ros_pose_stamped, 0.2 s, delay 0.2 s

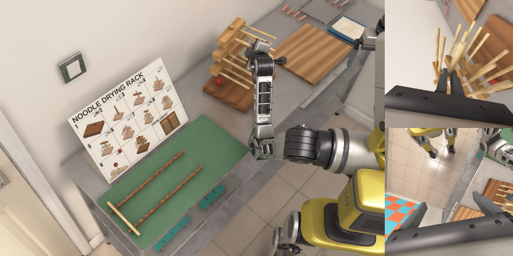R 340 29 445, 0 0 -100, 0 100 0, 110. L 552 379 274, 89 18 -41, -44 23 -87, 9. Base. Camera -570 427 1253, 58 10 -81, 17 -99 0
right_pose: {position: {x: 0.3401, y: 0.0292, z: 0.4449}, orientation: {x: 0.000, y: 1.000, z: 0.000, w: 0.000}}
right_gripper: {position: 0.1100}
left_pose: {position: {x: 0.5520, y: 0.3793, z: 0.2736}, orientation: {x: -0.557, y: 0.628, z: -0.271, w: 0.471}}
left_gripper: {position: 0.0089}
base: {forward: 0.0000, left: 0.0000, turn_left: 0.000}

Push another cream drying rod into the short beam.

right_pose: {position: {x: 0.3401, y: 0.0288, z: 0.4449}, orientation: {x: 0.000, y: 1.000, z: 0.000, w: 0.000}}
left_pose: {position: {x: 0.5518, y: 0.3812, z: 0.2727}, orientation: {x: -0.557, y: 0.628, z: -0.271, w: 0.472}}
left_gripper: {position: 0.0000}
